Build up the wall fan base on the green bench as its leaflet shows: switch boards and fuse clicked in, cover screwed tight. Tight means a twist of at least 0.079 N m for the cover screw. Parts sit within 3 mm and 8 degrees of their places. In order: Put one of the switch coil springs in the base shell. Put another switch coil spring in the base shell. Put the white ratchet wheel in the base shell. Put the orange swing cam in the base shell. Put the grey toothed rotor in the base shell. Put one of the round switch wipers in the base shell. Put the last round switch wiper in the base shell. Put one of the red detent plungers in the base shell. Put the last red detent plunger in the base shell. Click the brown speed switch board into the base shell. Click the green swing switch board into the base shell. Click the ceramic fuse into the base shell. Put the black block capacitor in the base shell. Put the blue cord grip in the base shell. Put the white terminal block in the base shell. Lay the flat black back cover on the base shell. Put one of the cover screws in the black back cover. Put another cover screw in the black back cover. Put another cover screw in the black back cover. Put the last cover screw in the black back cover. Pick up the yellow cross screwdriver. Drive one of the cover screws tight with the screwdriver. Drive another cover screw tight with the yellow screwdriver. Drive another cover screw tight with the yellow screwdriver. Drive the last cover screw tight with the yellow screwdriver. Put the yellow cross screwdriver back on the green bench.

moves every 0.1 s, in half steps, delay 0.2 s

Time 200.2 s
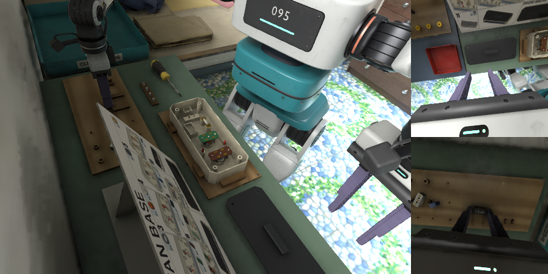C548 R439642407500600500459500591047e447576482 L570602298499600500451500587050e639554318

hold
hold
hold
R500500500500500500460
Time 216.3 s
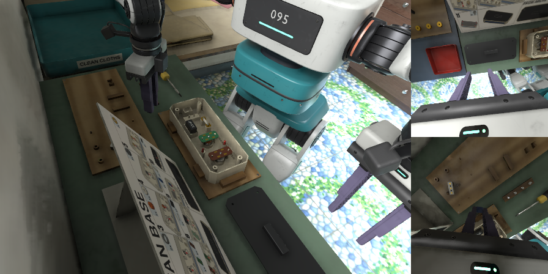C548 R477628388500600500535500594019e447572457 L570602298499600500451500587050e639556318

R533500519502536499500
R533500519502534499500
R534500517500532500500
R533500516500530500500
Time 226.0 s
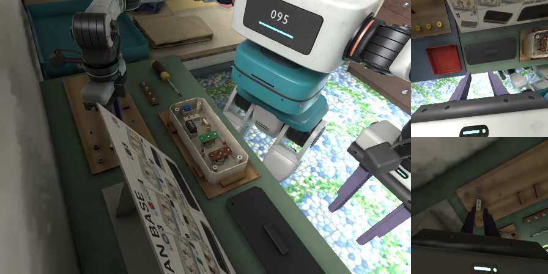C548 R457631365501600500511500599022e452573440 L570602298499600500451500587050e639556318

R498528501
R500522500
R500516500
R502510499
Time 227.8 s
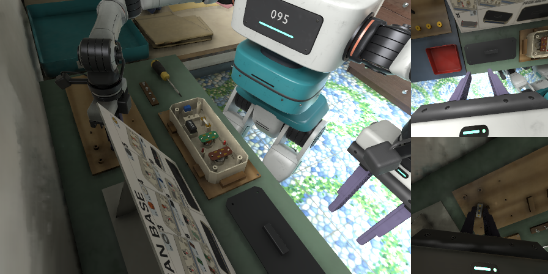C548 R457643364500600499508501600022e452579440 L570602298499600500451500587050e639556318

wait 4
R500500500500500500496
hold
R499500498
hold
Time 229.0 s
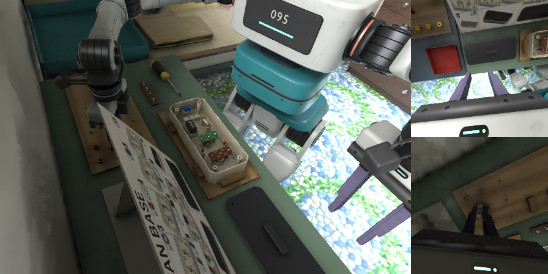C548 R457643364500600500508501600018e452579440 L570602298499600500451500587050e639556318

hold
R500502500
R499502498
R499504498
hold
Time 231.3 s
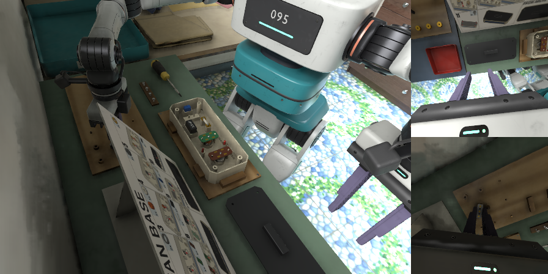C548 R457641364500600499508501600015e452578440 L570602298499600500451500587050e639556318

R522442514500484500500
R546462531500478500500
R568486545502472499500
R578498552502470499500
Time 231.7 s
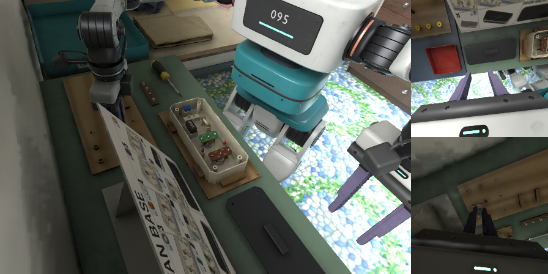C548 R461629366500600499499501600015e451573441 L570602298499600500451500587050e639556318

R583500556502468499500
R586500559502468499500
R585500558502468499500
R581500553503470498500
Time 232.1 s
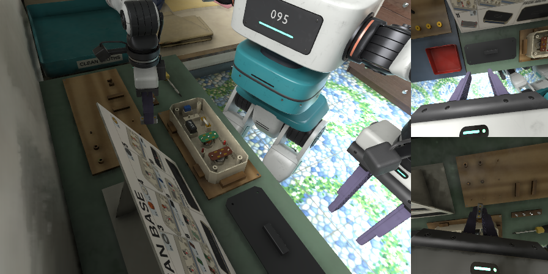C548 R478628378499600499475501597015e449574447 L570602298499600500451500587050e639556318

R578500548503476498500
R574504546502482499500
R564508543502488499500
R545520529
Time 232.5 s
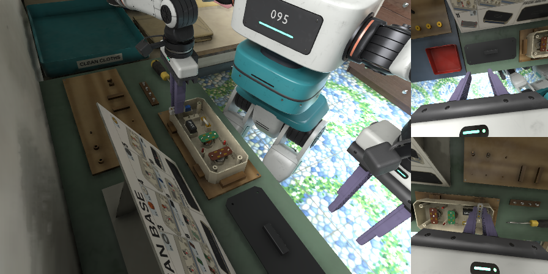C548 R498628391499600500455500589015e449574448 L570602298499600500451500587050e639556318

R526534516
R512532506
R504520502
R500510500
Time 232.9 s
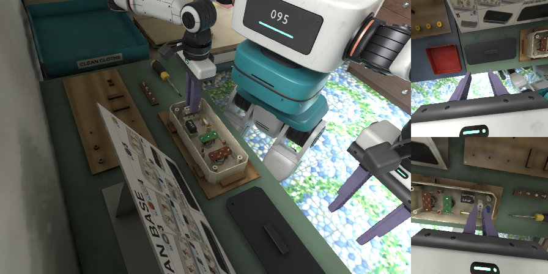C548 R504633395500600501453499588015e449577447 L570602298500600500451500587050e639556318

hold
hold
R498502501
R496504501500498500500
R497504500
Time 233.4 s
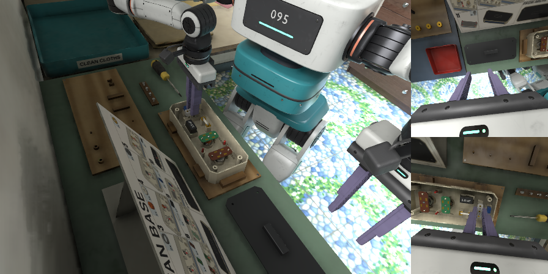C548 R504635395500600500453500588015e449578447 L570602298499600500451500587050e639556318

hold
R500502500
hold
hold
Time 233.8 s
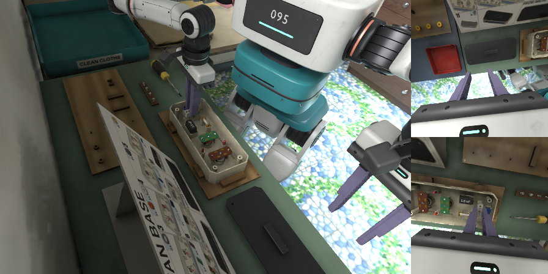C548 R504636395500600501452499588015e449579447 L570602298499600500451500587050e639556318

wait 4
R499502498
hold
R500504500
hold
R500506500
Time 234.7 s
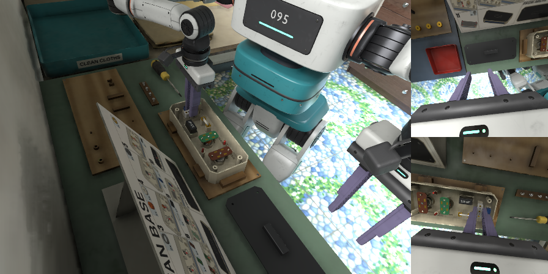C548 R504636395500600500452500588015e449579447 L570602298499600500451500587050e639556318

hold
R500500500
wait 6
R503500500
R504500499
hold
hold
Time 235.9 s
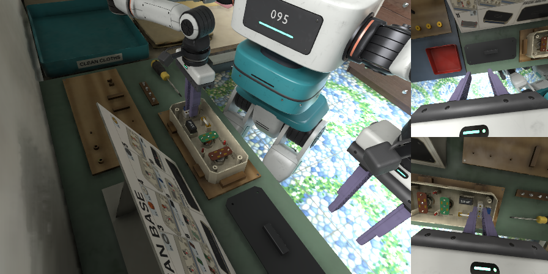C548 R504636395500600500452500588015e449579447 L570602298499600500451500587050e639556318

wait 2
R500502500
hold
R500504500
R500504500
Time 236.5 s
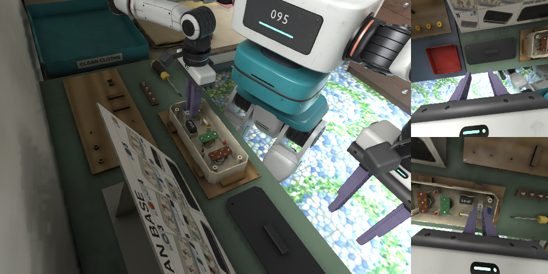C548 R504637395500600501452500588015e449579447 L570602298499600500451500587050e639556318

R500504500
R500504500
R500506500
R500506500
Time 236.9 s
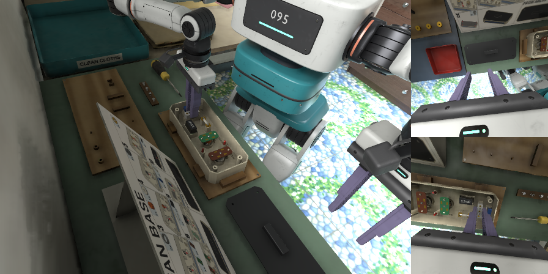C548 R504637395500600501452499588015e449580447 L570602298499600500451500587050e639556318

R500506500
R500504500
R500504500
R500504500
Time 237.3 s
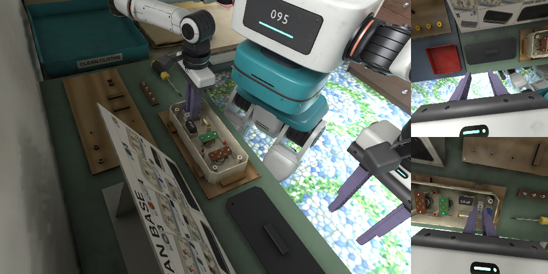C548 R504639395500600500452500588015e450580447 L570602298499600500451500587050e639556318

hold
R498502501
R500504500
hold
R500500500
hold
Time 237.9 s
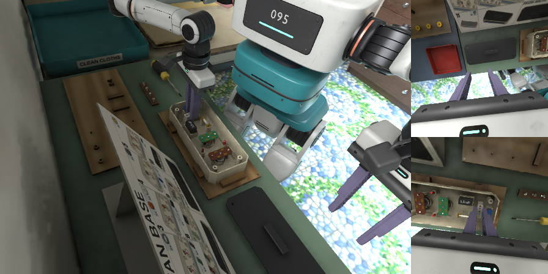C548 R504639395500600500452500588015e449581447 L570602298499600500451500587050e639556318

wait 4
R500500500500500500515
hold
R500500500500500500504
hold
hold
hold
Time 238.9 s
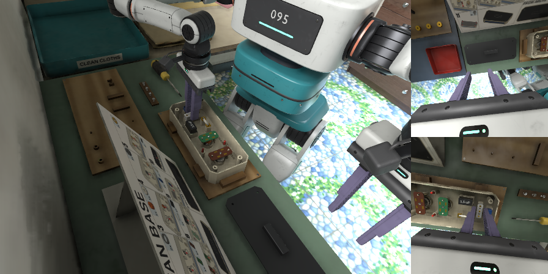C548 R504639395500600500452500588029e450580447 L570602298499600500451500587050e639556318

hold
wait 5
R500498500 L500502500500502500500
R500494500 L498502501500504500503
R500490500 L497504502500508500500
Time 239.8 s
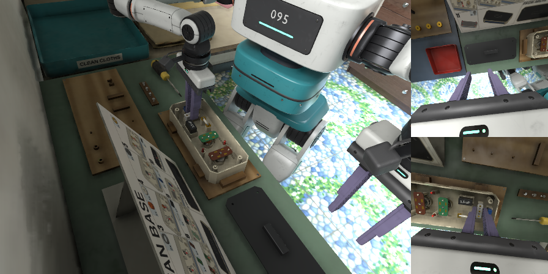C548 R504639395500600501452500588019e450581447 L570602298499600500451500587050e639556318

R500488500 L495506503500512500500
R500484500 L492510503500516500495
R500480500 L491510504500518500494
R500476500 L491512504500522500500
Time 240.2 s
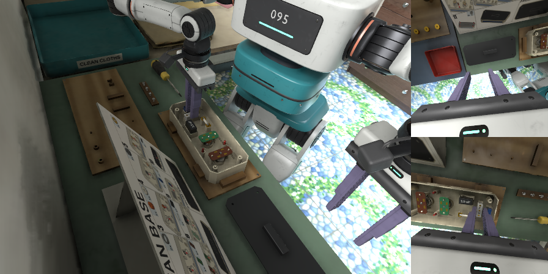C548 R504637395500600500452500588019e449580447 L569603298500600500457500590053e638556318

R497474502 L489514505500526500500
R489474505 L487516506500528500496
R485476510 L486518508500528500500
R477484516 L487522509500530500500
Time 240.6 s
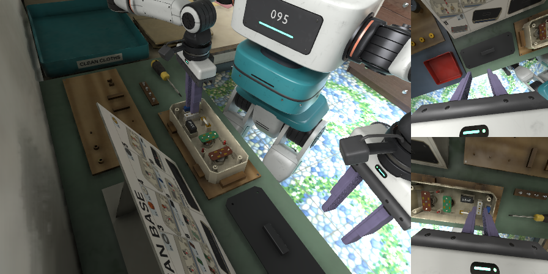C548 R504632396500600500452500588019e449577447 L567606299500600500472500596047e637557317

R472492520 L486522508500534500500
R468496520 L483522507500534500500
R466500521 L483522507500534500500
R467502523 L484522509500536500503e493500497
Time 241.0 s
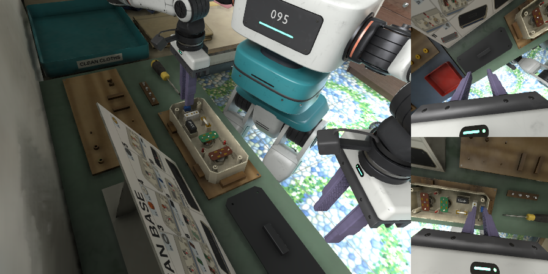C548 R499628399500600500452500588019e448575453 L564610301500600500496500600045e635558316

R469502522 L482522510501538502497
R466500521498500501500 L481522508501538502500
R464500523 L481524508500536500500
R464500523 L481524508500536500500
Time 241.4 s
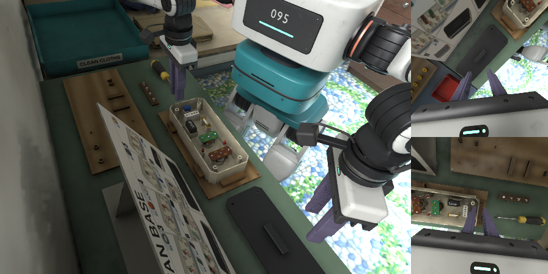C548 R492628404500600500452500588019e446575462 L560615303500600501524499597045e633559315

R466502524 L481524508498536501500
R464502525 L484526509498536501500
R463500524 L484526509500534500500
R464500523 L487526506500532500503
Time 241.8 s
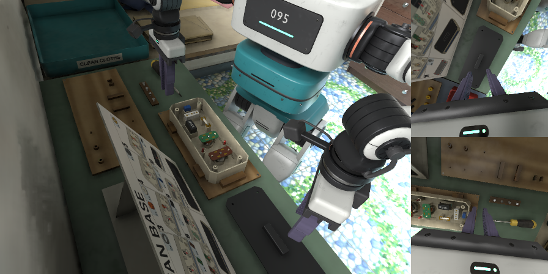C548 R484629409500600499452500588019e446575473 L556621304500600501550499587042e630561314

R467502523 L491526504500530500500
R471508521 L493526505500528500500e494502499
R473516517500502500503 L492526503500526500500
R482524510 L494524502500524500495
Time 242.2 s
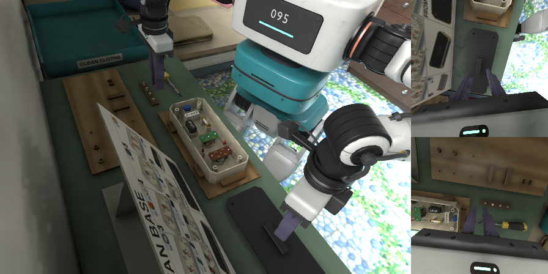C548 R476629414500600499452500588019e447575483 L553627306500600501570499571042e628563314

R493528505 L498524501500522500500
R497530502 L502522499501518502500
R498526501500500500496 L502520499501514502505
R500524500 L502518499500510500500
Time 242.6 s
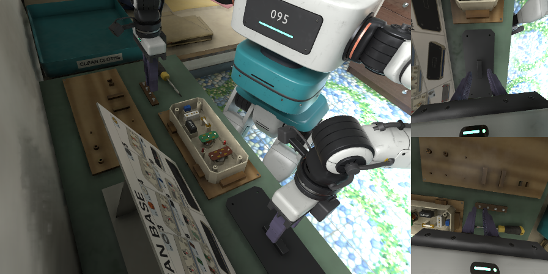C548 R472634416500600499453501588021e448577488 L552632306501600500583499556045e626565313

R502522499 L502516499500508500500
R502518499 L500512500
R500514500 L500510500
R500510500 L498508501
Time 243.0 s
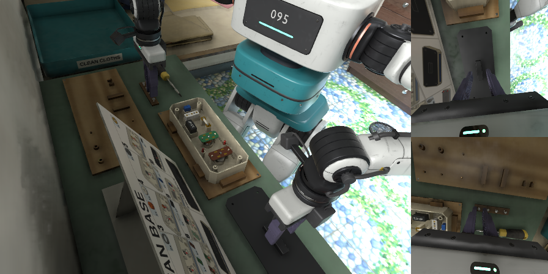C548 R472639416500600500453500588017e448579488 L553636306500600501587499549040e627566313

R500506500
L501502502
hold
hold
